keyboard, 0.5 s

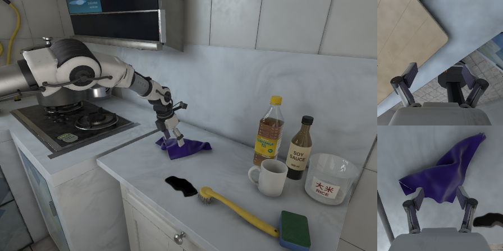R -56 439 791, 21 95 22, 72 0 -70, 73. L -1103 419 866, 0 100 0, 100 0 7, 96. Camera 497, 0 42 91, 100 -1 0

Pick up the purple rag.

R> d3 f12 w2
